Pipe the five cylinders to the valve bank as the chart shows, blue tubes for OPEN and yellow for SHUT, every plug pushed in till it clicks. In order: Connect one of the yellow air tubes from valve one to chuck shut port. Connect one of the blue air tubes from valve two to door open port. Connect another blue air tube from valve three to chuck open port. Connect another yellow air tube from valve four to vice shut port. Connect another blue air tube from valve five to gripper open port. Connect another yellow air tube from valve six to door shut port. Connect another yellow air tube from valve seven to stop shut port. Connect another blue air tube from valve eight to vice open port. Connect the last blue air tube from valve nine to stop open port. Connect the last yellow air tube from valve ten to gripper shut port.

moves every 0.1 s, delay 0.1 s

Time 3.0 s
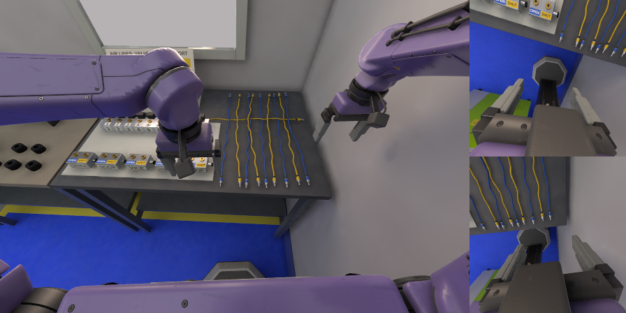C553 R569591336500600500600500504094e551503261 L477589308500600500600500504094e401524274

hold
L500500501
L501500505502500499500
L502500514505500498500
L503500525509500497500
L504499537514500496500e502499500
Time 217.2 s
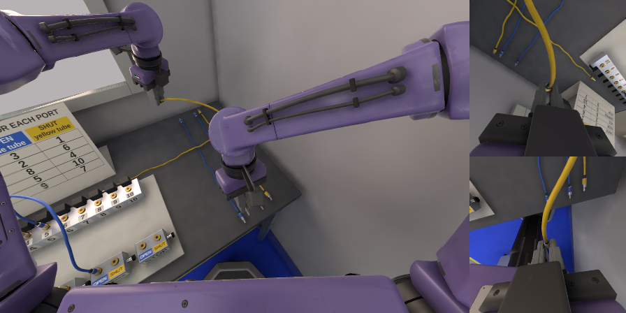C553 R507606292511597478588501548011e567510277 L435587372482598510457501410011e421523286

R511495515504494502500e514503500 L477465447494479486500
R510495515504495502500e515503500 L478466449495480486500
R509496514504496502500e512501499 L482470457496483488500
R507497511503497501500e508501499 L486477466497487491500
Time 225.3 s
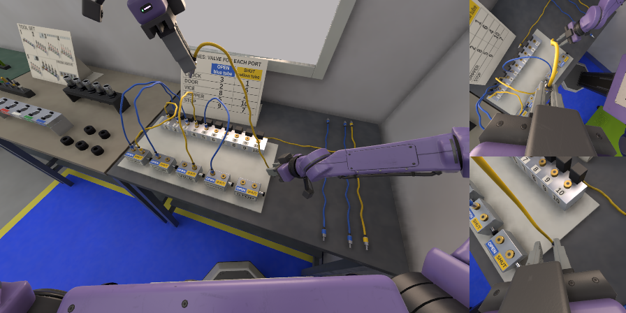C553 R534640341462581546577500564025e612542284 L476546346534594506515500401011e426508266

hold
hold
hold
hold
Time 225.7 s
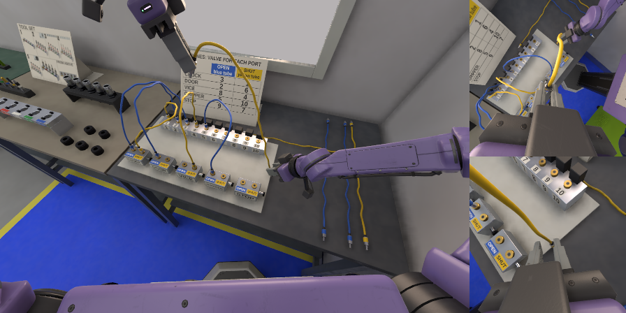C553 R534640341462581546577500564025e612542284 L476546346534594506515500401011e426508266

hold
hold
hold
hold
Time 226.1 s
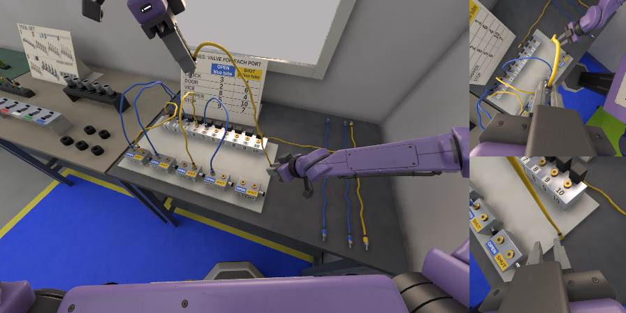C553 R534640341462581546577500564025e612542284 L476546346534594506515500401011e426508266

hold
hold
hold
hold
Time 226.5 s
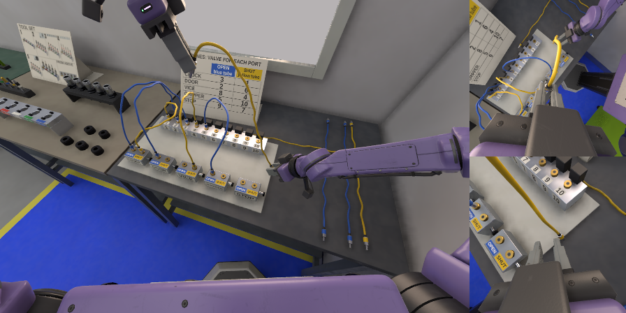C553 R534640341462581546577500564025e612542284 L476546346534594506515500401011e426508266

hold
R502500500498497499500
R504499500497493498500
R506499500496489497500
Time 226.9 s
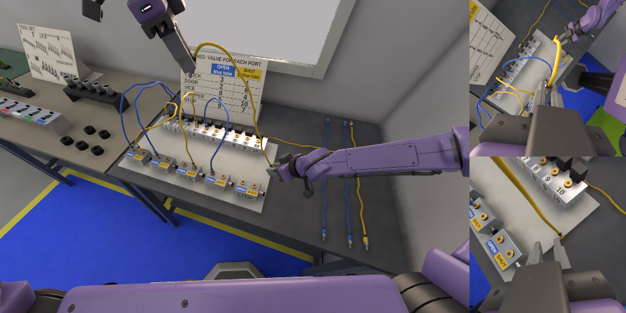C553 R535640341462581544576500565025e612542284 L476546346534594506515500401011e426508266

R507500498496487496500 L499500500
R509498500496486496500e409437508
R513496504497484495500e382440508
R514495507496481493500e383457507
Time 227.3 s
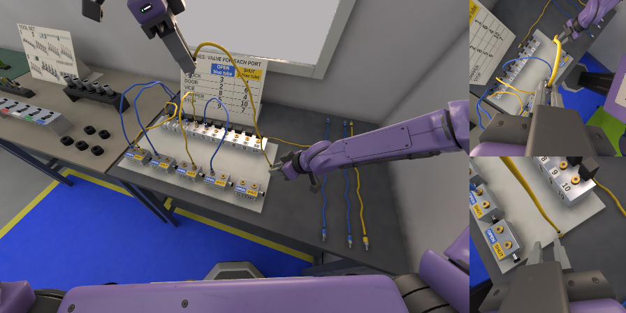C553 R537640340459584534565501576025e597528286 L476546346534594506515500401011e426507266

R513496508496479492500e409481506
R512499507494478492500e437498508
R511502507494478492500e456506510
R510503509495478491500
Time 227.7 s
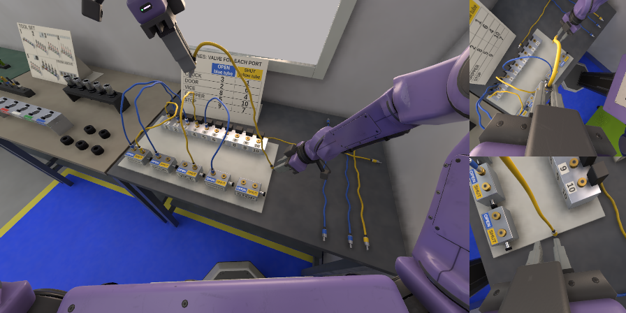C553 R542639343460589521546500589025e566517288 L476546346534594506515500401011e427508266

R507504511496478491500
R505505512497479491500
R503504511498483493500
R503504509499487494500
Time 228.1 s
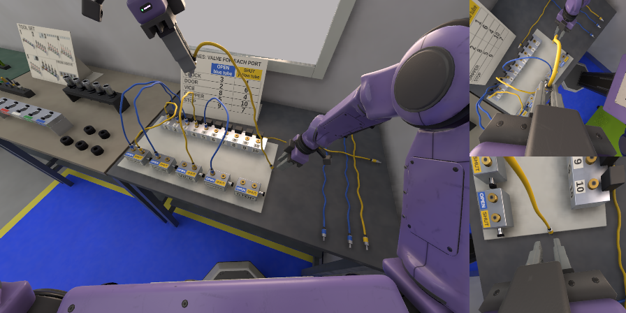C553 R544640347465593508523500597025e555521292 L476546346534594506515500401011e426508266

hold
hold
hold
hold
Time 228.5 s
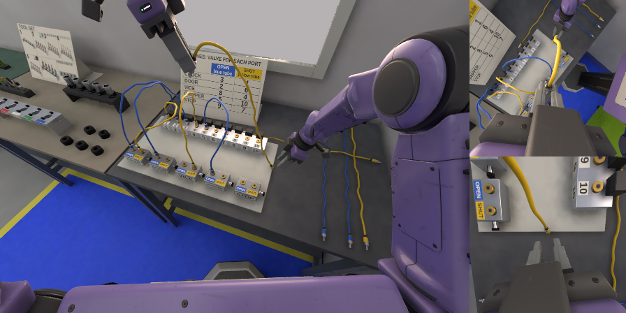C553 R545641349468595505515500599025e552523294 L476546346534594506515500401011e426508266

hold
R498504501500499500500
R495508502
R491515503
R488519504500499499500
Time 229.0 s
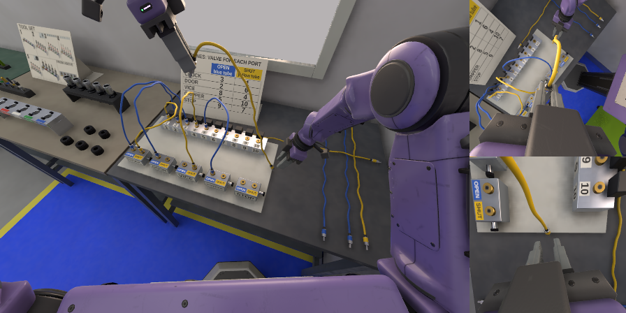C553 R544642349468595504514500599025e552524294 L476546346534594506515500401011e426508266

R488520503e497513511
R490518502500499499500
R494514501
R496511500
